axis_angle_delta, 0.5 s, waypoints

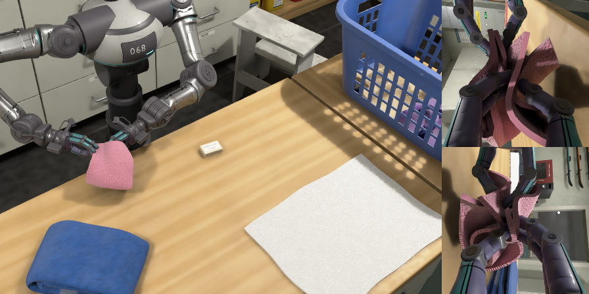R 320 -269 88, 79 60 -13, 11 8 99, 2, tips 0 -8 98, 8 4 99, -8 5 98. L 338 -231 70, 24 -96 -15, -4 15 -99, 2, tips 0 7 94, 8 -6 95, -8 -7 96. Camera 1234 -649 1076, -53 46 -71, 61 79 5

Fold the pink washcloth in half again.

right position: -2.7 -0.9 -2.4; rotation: -0.41 0.88 0.24 0.1; gripper: 0.0; thumb: 0.0 2.2 -1.3; index: 0.0 -1.8 -1.0; middle: 0.0 -1.6 -0.8
left position: -2.8 -0.9 -2.4; gripper: 0.0; thumb: 0.0 -1.3 -0.7; index: 0.0 0.9 -0.4; middle: 0.0 0.9 -0.4
